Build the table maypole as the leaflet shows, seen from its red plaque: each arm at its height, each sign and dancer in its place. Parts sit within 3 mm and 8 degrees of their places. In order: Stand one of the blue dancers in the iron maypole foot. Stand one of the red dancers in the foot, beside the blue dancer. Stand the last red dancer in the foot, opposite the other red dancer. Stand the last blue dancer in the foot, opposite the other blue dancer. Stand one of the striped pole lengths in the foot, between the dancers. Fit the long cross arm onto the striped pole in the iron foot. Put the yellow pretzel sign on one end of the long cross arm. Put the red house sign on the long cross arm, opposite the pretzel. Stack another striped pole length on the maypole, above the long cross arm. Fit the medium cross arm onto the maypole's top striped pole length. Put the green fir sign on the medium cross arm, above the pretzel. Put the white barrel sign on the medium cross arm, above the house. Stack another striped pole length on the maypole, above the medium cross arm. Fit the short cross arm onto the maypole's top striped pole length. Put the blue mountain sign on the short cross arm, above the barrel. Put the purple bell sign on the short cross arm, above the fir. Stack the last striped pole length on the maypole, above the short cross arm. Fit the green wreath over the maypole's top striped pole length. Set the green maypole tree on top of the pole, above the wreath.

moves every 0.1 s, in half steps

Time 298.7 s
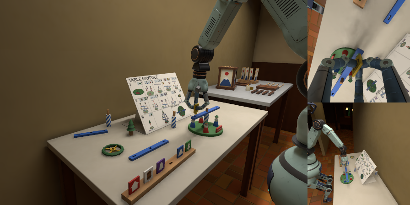C515 R548566460497600502427496568003t500487633i507504632m493505632e575437407

hold
R498504499500502500500
R496508499500506500500
R496510499500506500500
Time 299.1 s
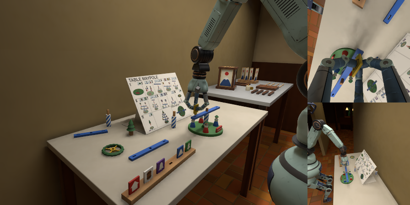C515 R548566460497600503428496570004t500487633i507504632m493505632e574438407

R496510499502506501500
R498512499
R498512499
R500512500
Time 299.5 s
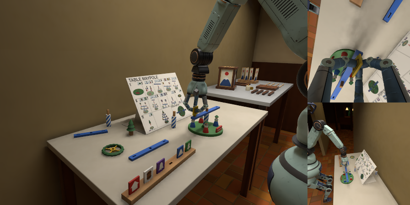C515 R547569460497600504430495572004t500487633i507504632m493505632e573439408

R500510500
R502510501
R502510501
R502506501500498500500
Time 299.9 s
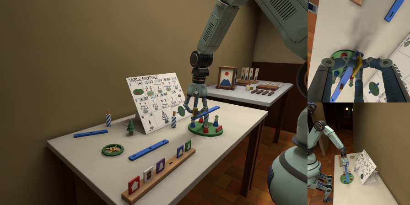C515 R547571460497600503430495572004t500487633i507504632m493505632e573440409

R502502499
R502500499500498500500
hold
hold
Rt500503498i498497498m502496497
